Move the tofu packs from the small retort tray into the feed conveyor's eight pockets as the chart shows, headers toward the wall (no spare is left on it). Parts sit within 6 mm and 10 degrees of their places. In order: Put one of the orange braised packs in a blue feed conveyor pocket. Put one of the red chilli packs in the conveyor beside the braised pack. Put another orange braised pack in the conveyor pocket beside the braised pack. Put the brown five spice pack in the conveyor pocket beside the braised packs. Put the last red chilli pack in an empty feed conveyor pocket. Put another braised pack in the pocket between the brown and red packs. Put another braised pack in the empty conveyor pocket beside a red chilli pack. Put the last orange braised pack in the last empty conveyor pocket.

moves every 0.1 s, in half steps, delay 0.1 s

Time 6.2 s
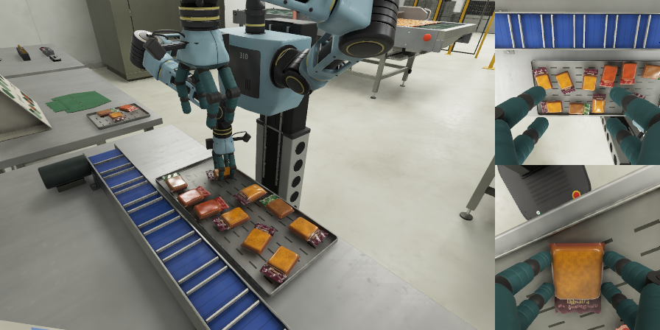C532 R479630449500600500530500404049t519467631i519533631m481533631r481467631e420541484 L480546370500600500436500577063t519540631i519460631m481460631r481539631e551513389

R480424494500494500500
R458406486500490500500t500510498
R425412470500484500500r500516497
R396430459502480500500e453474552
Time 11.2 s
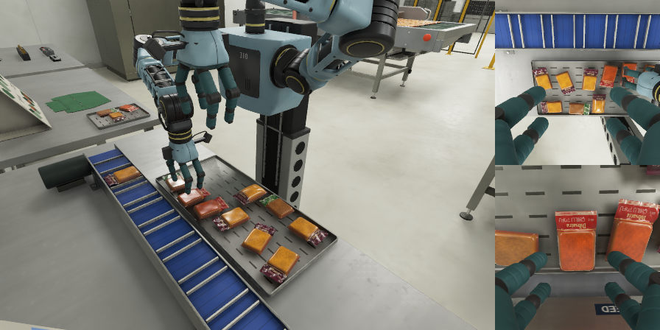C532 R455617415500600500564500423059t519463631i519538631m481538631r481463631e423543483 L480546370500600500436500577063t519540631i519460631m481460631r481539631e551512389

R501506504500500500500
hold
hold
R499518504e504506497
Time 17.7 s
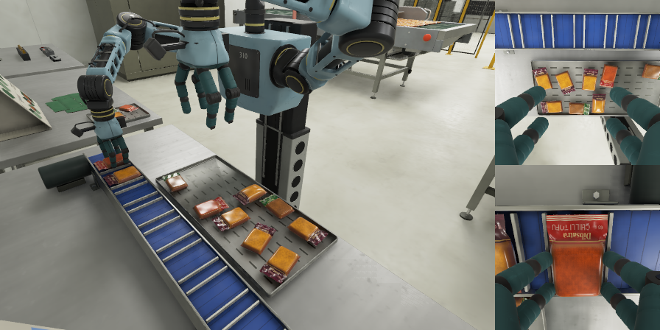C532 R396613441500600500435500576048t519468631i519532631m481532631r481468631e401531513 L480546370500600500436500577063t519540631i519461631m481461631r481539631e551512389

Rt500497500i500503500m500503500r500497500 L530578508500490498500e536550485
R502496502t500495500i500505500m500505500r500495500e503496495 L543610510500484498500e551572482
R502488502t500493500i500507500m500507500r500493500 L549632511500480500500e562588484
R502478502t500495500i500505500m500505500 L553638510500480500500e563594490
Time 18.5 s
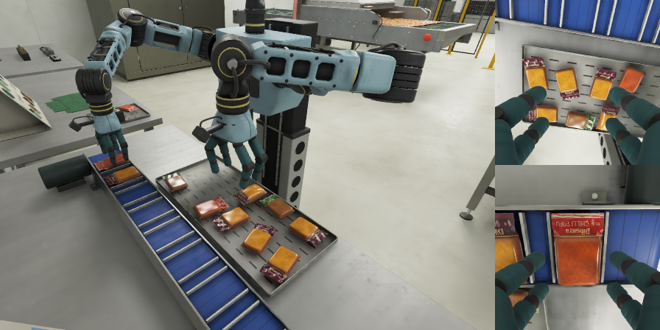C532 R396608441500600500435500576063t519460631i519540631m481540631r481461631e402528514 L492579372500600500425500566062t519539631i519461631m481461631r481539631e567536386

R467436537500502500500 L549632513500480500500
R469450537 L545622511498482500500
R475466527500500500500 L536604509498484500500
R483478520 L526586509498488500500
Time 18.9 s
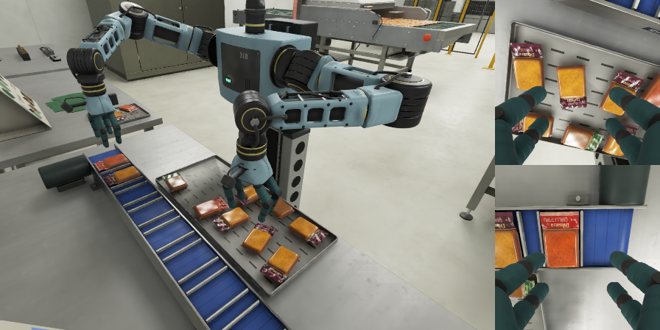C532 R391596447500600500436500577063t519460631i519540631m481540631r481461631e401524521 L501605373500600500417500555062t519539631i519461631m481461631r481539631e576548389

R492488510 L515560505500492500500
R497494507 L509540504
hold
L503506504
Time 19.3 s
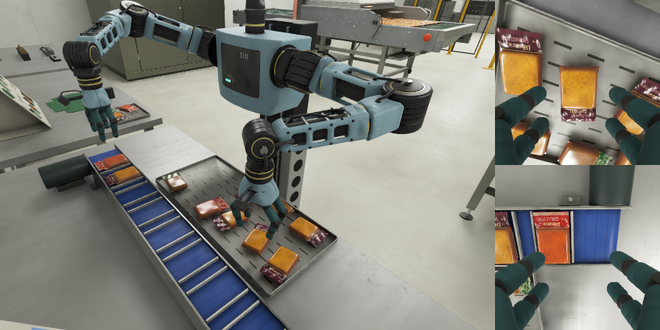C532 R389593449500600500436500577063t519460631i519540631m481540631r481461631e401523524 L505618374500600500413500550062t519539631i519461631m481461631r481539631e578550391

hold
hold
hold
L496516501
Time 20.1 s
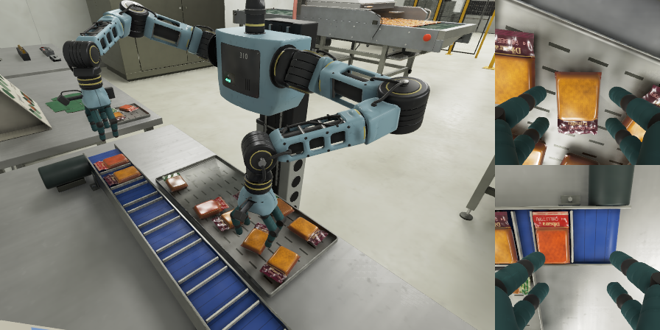C532 R389593449500600500436500577063t519460631i519540631m481540631r481461631e401523524 L504625374501600500413500550062t519539631i519461631m481461631r481539631e576550390

L500526502
hold
hold
hold
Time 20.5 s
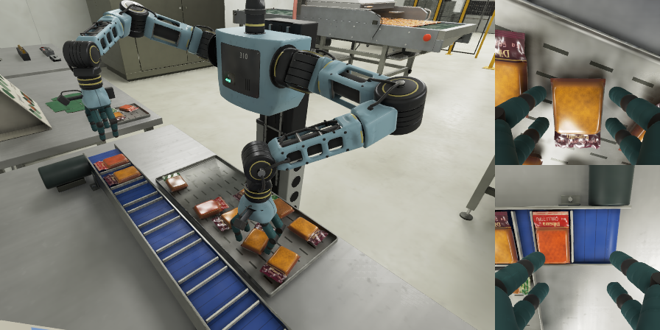C532 R389593449500600500436500577063t519460631i519540631m481540631r481461631e401523524 L504629374500600500413500550062t519539631i519461631m481461631r481539631e575549389

hold
L501500504t500495500i500505500m500505500r500495500
hold
L501502504t500495500i500505500m500505500r500495500
Lt500495500i500505500m500505500r500495500
Lt500495500i500505500m500505500r500495500
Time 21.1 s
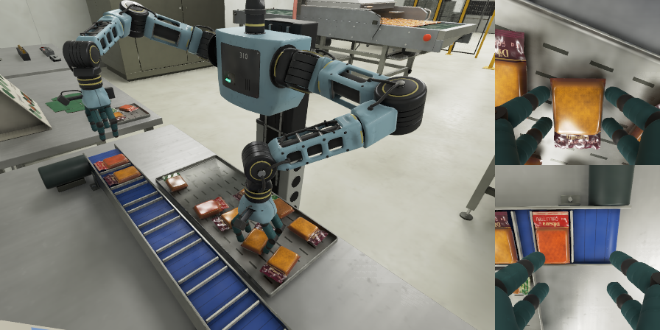C532 R389593449500600500436500577063t519460631i519540631m481540631r481461631e401523524 L504630374500600500413500550053t519534631i519465631m481465631r481534631e575549389

L500494502t500498500
L500474502t500494499i500510498m500510498r500490498
L498450502500506500500t500490498i500517497m500517497r500484497
L491424506500530500500i500517496m500517496r500483496
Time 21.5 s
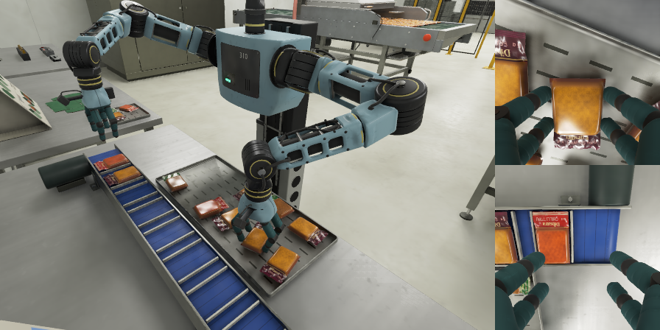C532 R389593449500600500436500577063t519460631i519540631m481540631r481461631e401523524 L504628374500600500413500550049t519532631i519467631m481468631r481532631e575550389

L480410510500558500500t500490498
L461414518500582500500
L443426523500596500500r500484497
L432440526500602498500
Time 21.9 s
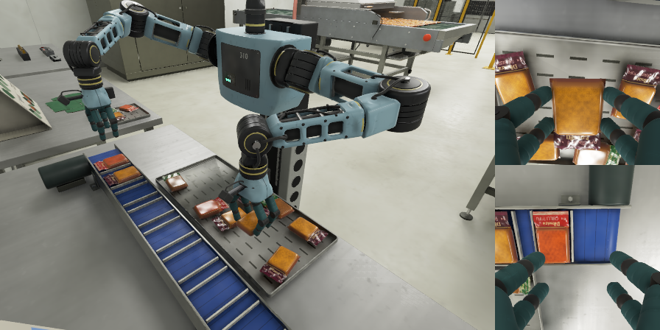C532 R389593449500600500436500577063t519460631i519540631m481540631r481461631e401523524 L500614375500600500435500576048t519532631i519468631m481468631r481532631e576549389

L426448527500604500500
L422456530502606500500
L421464532502606500500
L419476532502604500500
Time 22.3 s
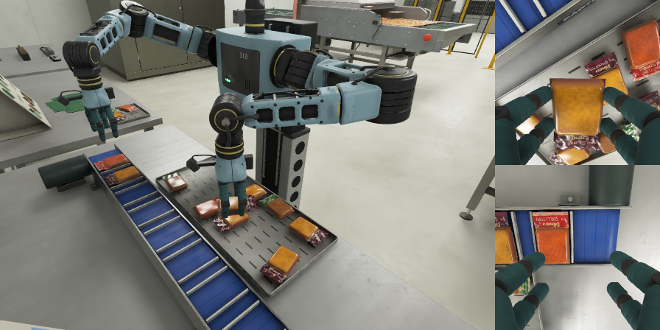C532 R389593449500600500436500577063t519460631i519540631m481540631r481461631e401523524 L489606379500600499484501599048t519532631i519468631m481468631r481532631e565542384

L415486533500604502500
L413494534500604502500
L413496534500604502500
L413498534502604502500
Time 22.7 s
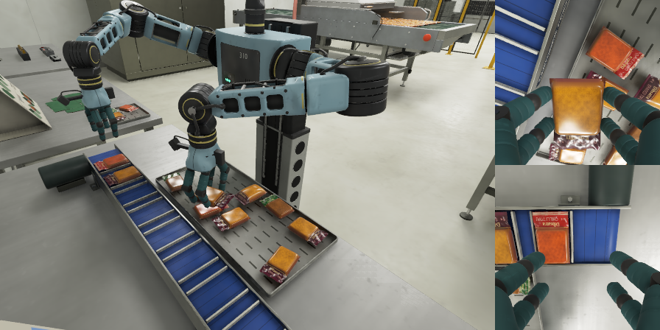C532 R389593449500600500436500577063t519460631i519540631m481540631r481461631e401523524 L473603386500600500552500586048t519532631i519468631m481468631r481532631e550538380

L415498533502604502500
L415500533500604502500
L415500533500604502500e409496506
L413500534500604502500e408498510
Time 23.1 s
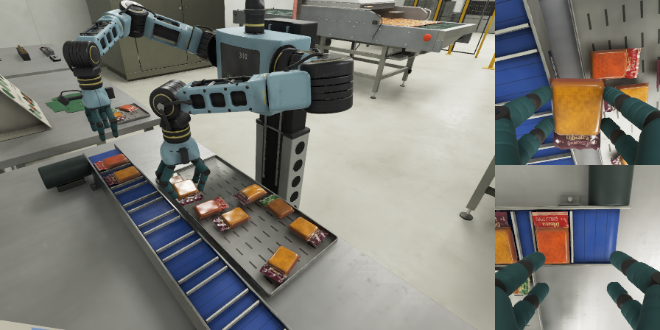C532 R389593449500600500436500577063t519460631i519540631m481540631r481461631e401523524 L458603392501600500592499539048t519532631i519468631m481468631r481532631e534536379

L413498534500604502500e409498516
L413498534500604502500
L415498533500604502500
L418498530500600502500
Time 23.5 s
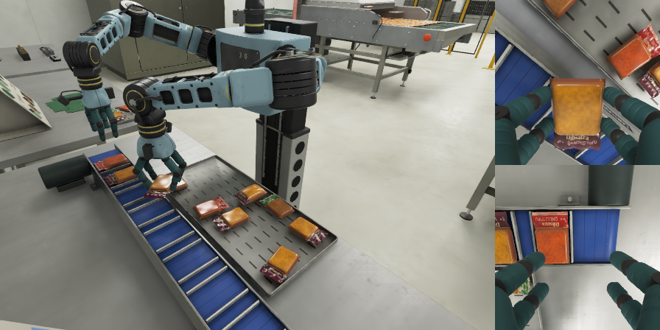C532 R389593449500600500436500577063t519460631i519540631m481540631r481461631e401523524 L443603398501600501598499478048t519532631i519468631m481468631r481532631e519536382

L426500527500592502500
L437502523500576502500e434508529
L449506518500560502500
L462508514498538502500
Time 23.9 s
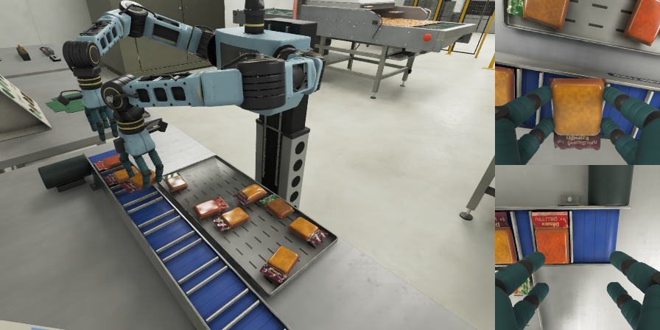C532 R389593449500600500436500577063t519460631i519540631m481540631r481461631e401523524 L430603403501600501573500432048t519532631i519468631m481468631r481532631e506538387

L474510511498520502500
L485508507
hold
hold
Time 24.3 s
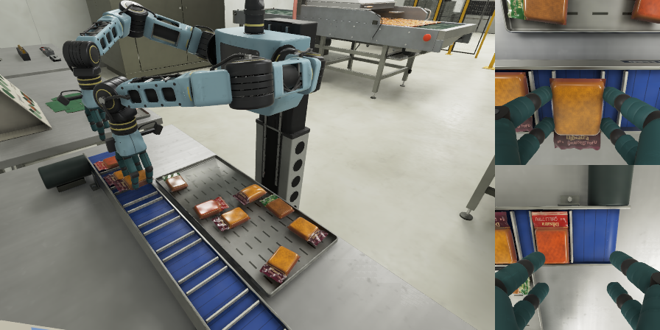C532 R389593449500600500436500577063t519460631i519540631m481540631r481461631e401523524 L426605405501600500564500423048t519532631i519468631m481468631r481532631e500539390

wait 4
L504498499
hold
L504498499
hold
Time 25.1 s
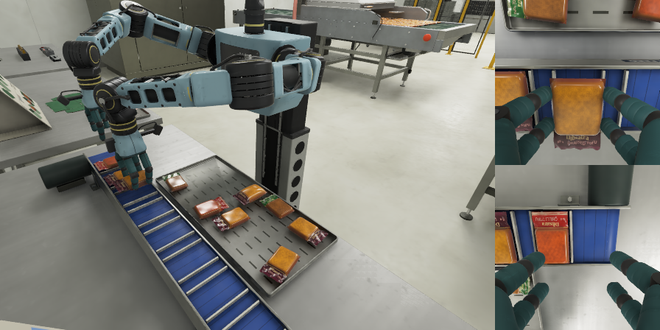C532 R389593449500600500436500577063t519460631i519540631m481540631r481461631e401523524 L426605404500600500564500423048t519532631i519468631m481468631r481532631e500539390

hold
L502512500
L502526500
L502536500
L502534500
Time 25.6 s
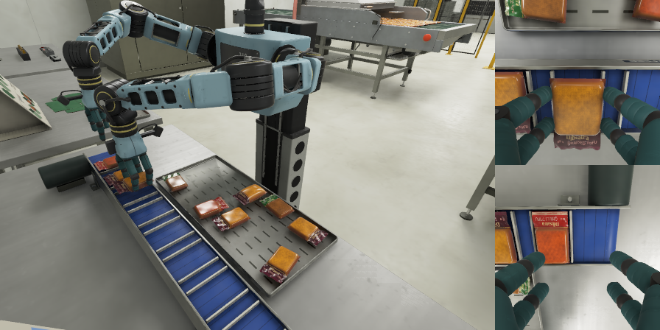C532 R389593449500600500436500577063t519460631i519540631m481540631r481461631e401523524 L426607404500600500564500423048t519532631i519468631m481468631r481532631e500540390

L502528502
L502518502
hold
hold
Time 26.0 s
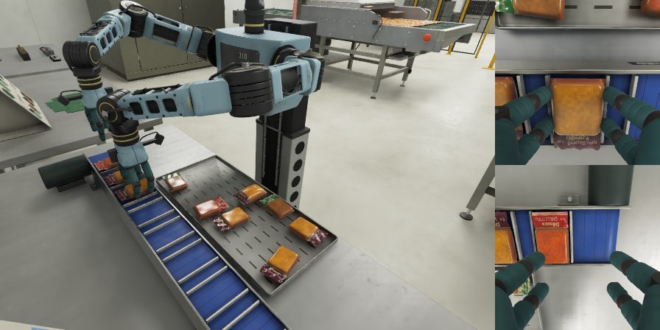C532 R389593449500600500436500577063t519460631i519540631m481540631r481461631e401523524 L426612404501600500564500423048t519532631i519468631m481468631r481532631e500543390

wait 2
L502500500t500495499i500508499m500508499r500492499
Lt500499500i500499500m500499500r500499500
Lt500502500i500498500m500498500r500502500
L502496502t500504500i500496500m500496500r500504500
L502486502t500504500r500504500
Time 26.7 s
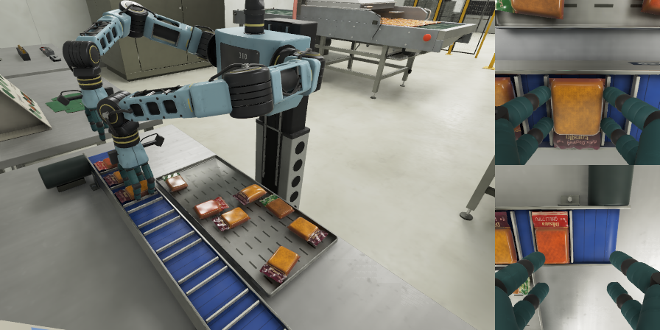C532 R389593449500600500436500577063t519460631i519540631m481540631r481461631e401523524 L426613404500600500564500423052t519533631i519466631m481466631r481534631e500543390

L505470505500498500500
L511452516500488500500
L519442535500474500500i500499500m500499500e512466498
L532452559500446500500e514462497
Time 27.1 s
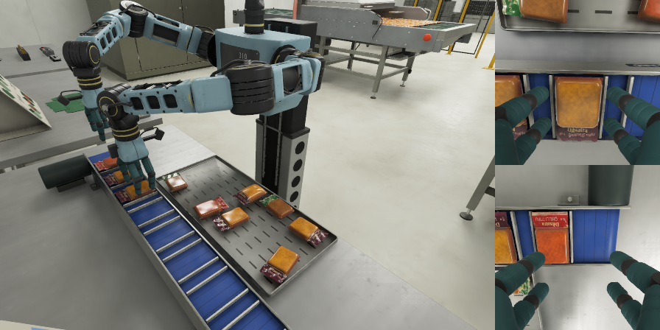C532 R389593449500600500436500577063t519460631i519540631m481540631r481461631e401523524 L426609405500600500565500424057t519537631i519464631m481464631r481536631e500542390

L542472577500420500500
L548490590500404500500
L552498596500396500500
L554504595500394500500e501482504
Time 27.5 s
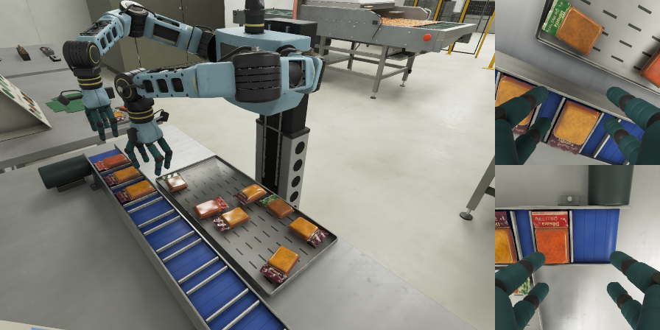C532 R389593449500600500436500577063t519460631i519540631m481540631r481461631e401523524 L432603416499600500590500456058t519537631i519463631m481463631r481537631e503536389

L551514592502394500500e495482507
L540538570502400500500
L525560546502408500500
L515568524502422500500
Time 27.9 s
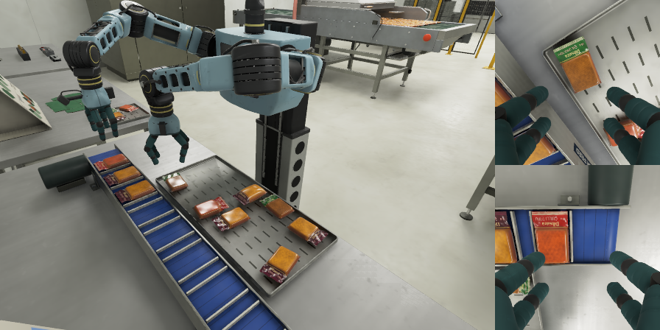C532 R389593449500600500436500577063t519460631i519540631m481540631r481461631e401523524 L441606432499600499597501523058t519537631i519463631m481463631r481537631e503533390

L508564511500438500500
L505548505500460500500
R502498502 L503536504500480500500
L502520502
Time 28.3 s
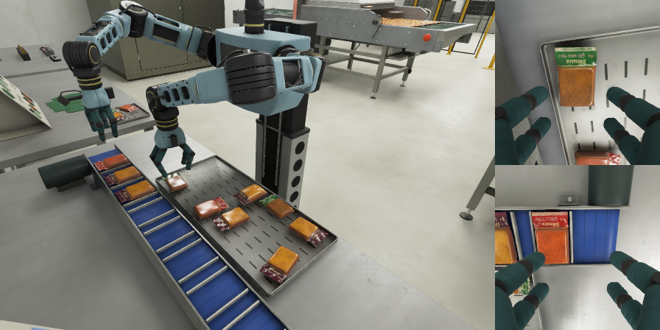C532 R389593449500600500436500577063t519460631i519540631m481540631r481461631e401523524 L443617434500600500584500555058t519537631i519463631m481463631r481537631e501537391

hold
hold
hold
L502514502
L501530504500502500500
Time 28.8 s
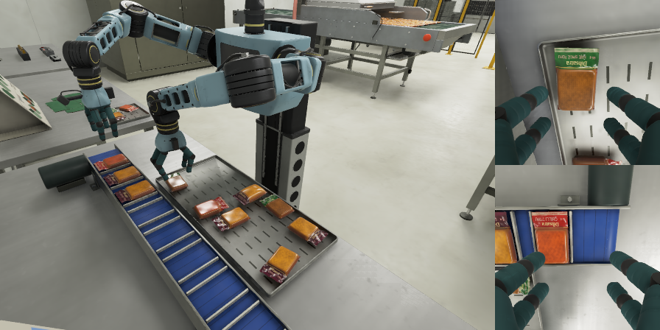C532 R389593449500600500436500577063t519460631i519540631m481540631r481461631e401523524 L443619434500600500583500556058t519537631i519463631m481463631r481537631e500538391

L501542504
L500542502e491516504
L502534500
L502522502
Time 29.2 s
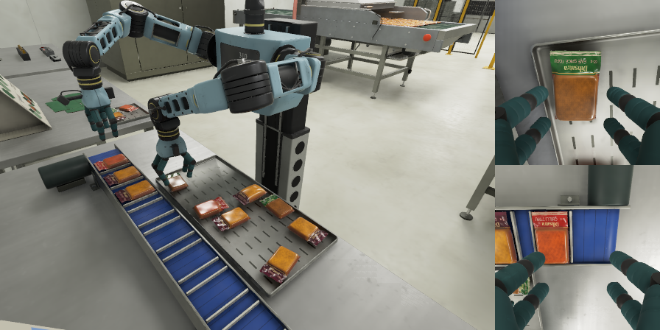C532 R389593449500600500436500577063t519460631i519540631m481540631r481461631e401523524 L442625434500600500583500555058t519537631i519463631m481463631r481537631e499541391

L507512505
L512504508
L514502509
L512502508
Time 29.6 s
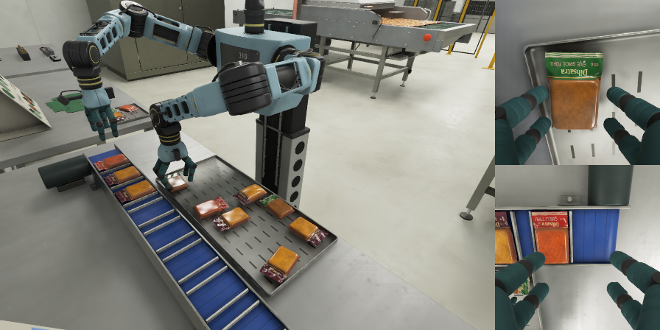C532 R389593449500600500436500577063t519460631i519540631m481540631r481461631e401523524 L443628434500600500583500555058t519537631i519463631m481463631r481537631e498542392

L507504505
L505508503
hold
hold
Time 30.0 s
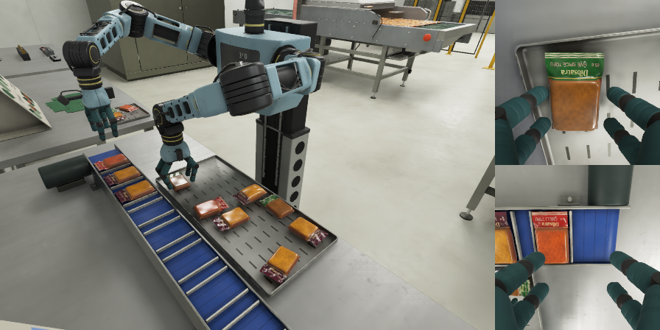C532 R389593449500600500436500577063t519460631i519540631m481540631r481461631e401523524 L444629435500600500583500555058t519537631i519463631m481463631r481537631e498543391

hold
hold
L502500500t500495500i500505500m500505500r500495500
L502502500
Lt500495500i500505500m500505500r500495500
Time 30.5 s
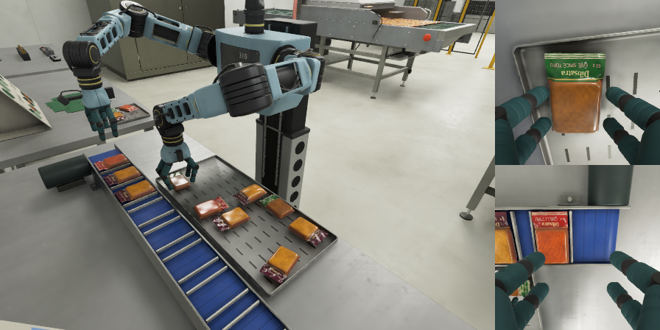C532 R389593449500600500436500577063t519460631i519540631m481540631r481461631e401523524 L444629435500600500583500555054t519534631i519465631m481465631r481535631e498543391

L502502502t500499500i500501500m500505500r500495500
Lt500496500i500506499m500506499r500494499
L502496502t500492499i500513498m500513498r500488498
L502478500t500489498i500518496m500518496r500483496
L502452500500496502500
L501420496500476502500
